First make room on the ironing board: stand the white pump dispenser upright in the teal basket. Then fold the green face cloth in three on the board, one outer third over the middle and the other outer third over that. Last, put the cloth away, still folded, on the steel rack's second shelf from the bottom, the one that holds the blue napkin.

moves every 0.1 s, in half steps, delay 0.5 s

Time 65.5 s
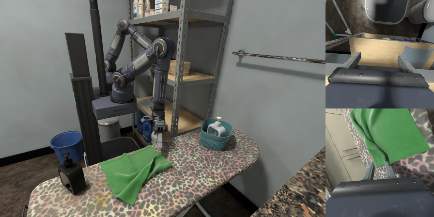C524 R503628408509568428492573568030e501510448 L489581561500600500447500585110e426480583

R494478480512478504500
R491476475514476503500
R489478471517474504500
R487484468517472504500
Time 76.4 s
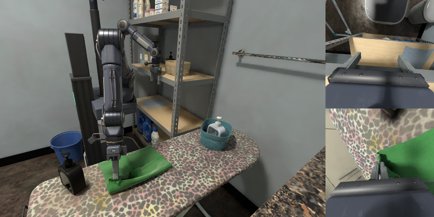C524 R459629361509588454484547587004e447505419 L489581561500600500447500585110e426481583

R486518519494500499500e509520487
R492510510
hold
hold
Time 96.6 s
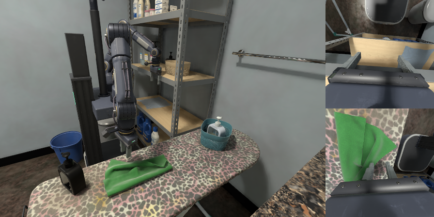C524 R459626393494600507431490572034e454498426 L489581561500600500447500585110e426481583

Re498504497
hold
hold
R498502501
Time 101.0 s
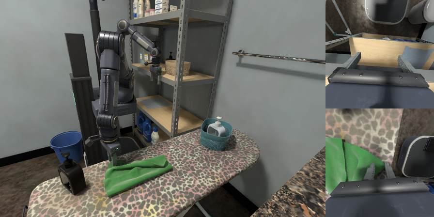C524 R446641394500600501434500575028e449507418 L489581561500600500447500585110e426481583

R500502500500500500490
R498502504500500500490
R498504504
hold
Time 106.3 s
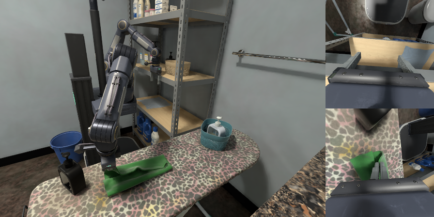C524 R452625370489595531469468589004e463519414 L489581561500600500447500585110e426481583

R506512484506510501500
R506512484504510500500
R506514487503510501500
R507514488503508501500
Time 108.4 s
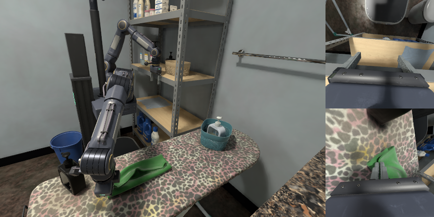C524 R456635356495592540490460591004e457547404 L489581561500600500447500585110e426481583

R498500501
hold
hold
hold
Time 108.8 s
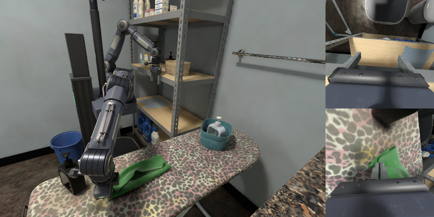C524 R456636354496593536489463592004e457548404 L489581561500600500447500585110e426481583

hold
hold
R499498503
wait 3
R498498501500500500515
R498498501500500500505
hold
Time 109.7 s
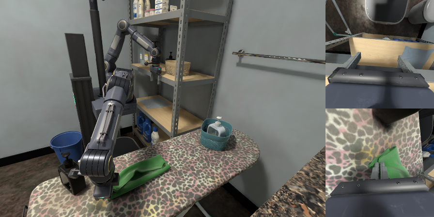C524 R456636354496593536489463592004e457548404 L489581561500600500447500585110e426481583

hold
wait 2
R500498500500500500507
R500496500
R499496503500500500513
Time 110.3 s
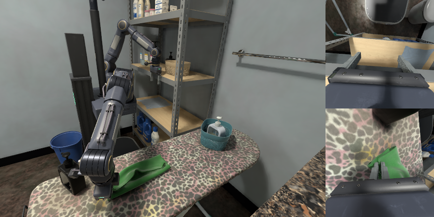C524 R456636354495593537489463592007e457548404 L489581561500600500447500585110e426481583

hold
R499494503499500498507
R499492503
R498490501500500500507
R500488500
R501482497496500500500
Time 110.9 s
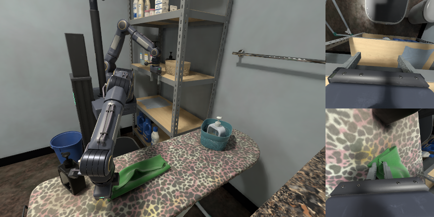C524 R456636354495593537489463592020e457548404 L489581561500600500447500585110e426481583

R501472497490498499500
R502466499485496498500
R504466502482496497500
R505470504479494497503
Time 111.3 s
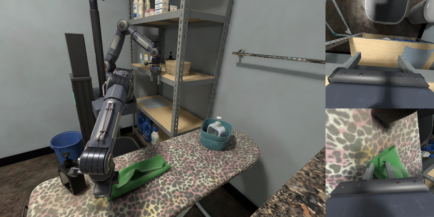C524 R456635354496593537489463592034e457547404 L489581561500600500447500585110e426481583

R504472507479494497500
R506474510481496496504
R509476513481496496500
R510480515482496497505
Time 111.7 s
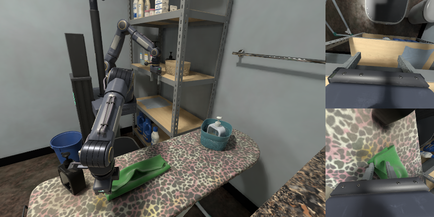C524 R456630353496595531488469594034e459539406 L489581561500600500447500585110e426481583

R510482515482496497500
R508484516485496498500
R505488516489496498500
R502494511494498499500
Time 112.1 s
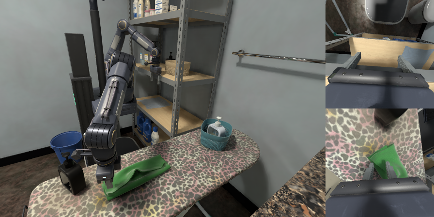C524 R457625355497599516484483597034e461524411 L489581561500600500447500585110e426481583

R499496506497500499500
hold
hold
hold
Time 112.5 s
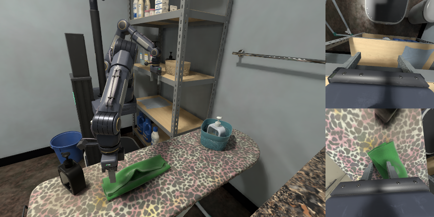C524 R460621358499600503480497598039e463512418 L489581561500600500447500585110e426481583

R506498506500506500500 L485500507
R515496512500512500504 L470500512
R523492518500518500500 L455498519
R528492522500524500500 L447498522
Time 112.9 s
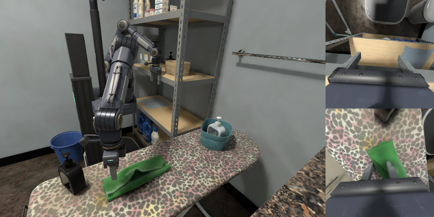C524 R460620359500600501480499598039e463511419 L489581561500600500447500585110e426481583

R534492528500528500500 L439498527
R537494531500530500500 L435498532
R540494534500532500500 L437496538
R539496535500532500500 L440498540
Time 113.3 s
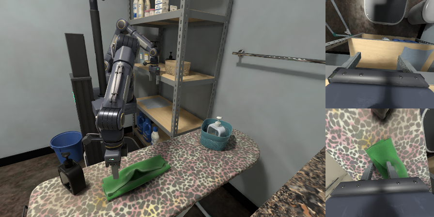C524 R462620360500600501485499599040e464510420 L485581562500600500447500585110e423480584

R538496533500532500500 L443498544
R537498531500532500505 L443498548
R535500530500530500500 L446498549
R537500531500532500500 L443498553
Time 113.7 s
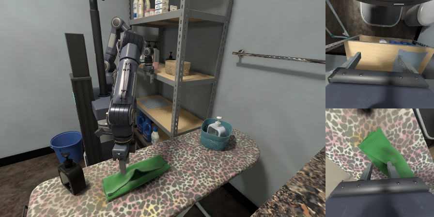C524 R471619367500600501509499600043e470506425 L471581569500600500447500585110e410476589

R537500531500532500500 L445498554
R535500532500532500497 L443498553
R537504531500532500500 L445498552
R534506531500530500500 L447498551
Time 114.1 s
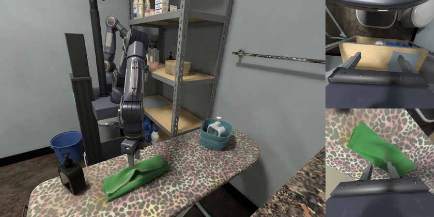C524 R478619373500600500529500596043e473504428 L461580577500600500447500585110e401475593

R537508531500530500500 L449498554
R535508532500532500500 L448498557
R534512531499532498500 L451498560
R531514530500532500500 L449498561
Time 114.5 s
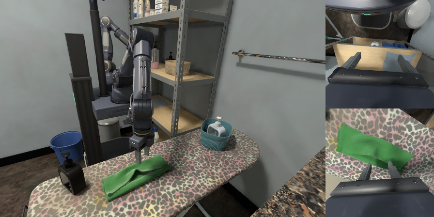C524 R486619380500600500553500585048e479503433 L448580589500600500447500585110e384475597

R527514528500528500500 L457500559
R528512525500526500500 L464500556
R520510520500520500500 L472500546
R515508516500516500500 L479498535
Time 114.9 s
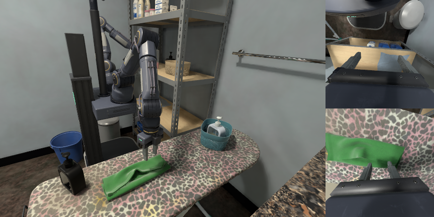C524 R493621386500600500569500572045e483503436 L438580599500600500447500585110e375477597

R508504509 L487498520
hold
hold
R498498501
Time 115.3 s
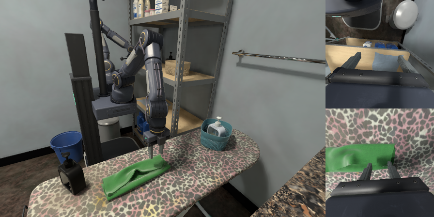C524 R499624392500600500583500556045e488504439 L429580611500600499447501585110e366478595

L498500501
R502498499500506500500
R506500498500514500503
R508500497499520498500
R510500496499526498496
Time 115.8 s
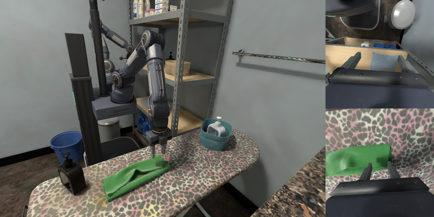C524 R500625393500600500585500553045e489504439 L428580614500600500447500585110e365478595

R508500495500530500500
R511502495500534500492
R510504496500534500500
R510504496500534500490
R508506495500534500500
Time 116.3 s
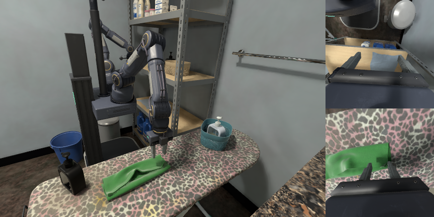C524 R502625392500600500590500543045e490505440 L428580614500600500447500585110e365478595

R507506493500534500500
R507508496500534500500
R505508497499534498497
R504508500499534498507
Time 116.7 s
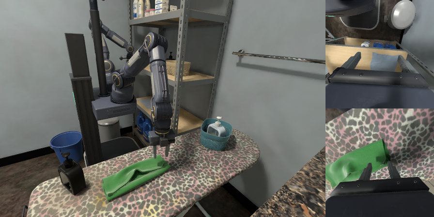C524 R504626391500600500598500521038e493507441 L428580614500600500447500585110e365478595

R503510498500532500500
R505518497500532500500
R505524497500528500500
R502524499500520500500
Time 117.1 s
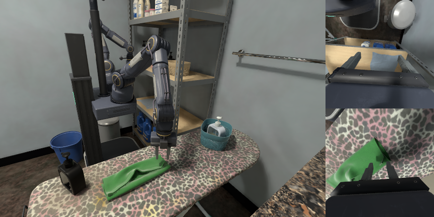C524 R506628390500600500600500499038e496510441 L428580614500600500447500585110e365478595

R497522499500512500503
R497518499
R498512501499500498496
R499506503
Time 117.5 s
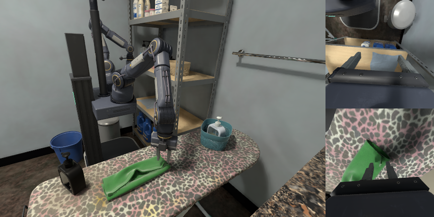C524 R507630390500600500597500475035e498513441 L428580614500600500447500585110e365478595

R498500501500500500500
R498498501500500500506
hold
hold
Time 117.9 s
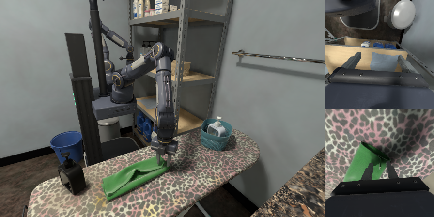C524 R507635389500600500594500465038e500517440 L428580614500600500447500585110e365478595

hold
hold
hold
R500498500500500500490
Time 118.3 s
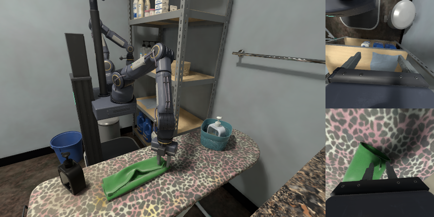C524 R507636389500600500594500465034e500517439 L428580614500600500447500585110e365478595

R502498499500500500479
hold
hold
hold
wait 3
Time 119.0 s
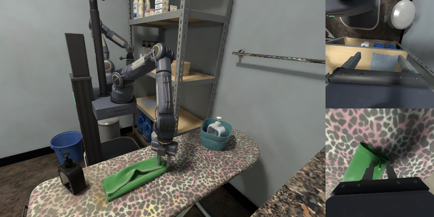C524 R507636389500600500594500465034e500517439 L428580614500600500447500585110e365478595

hold
R498498501500500500494
hold
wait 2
R498500501500500500495
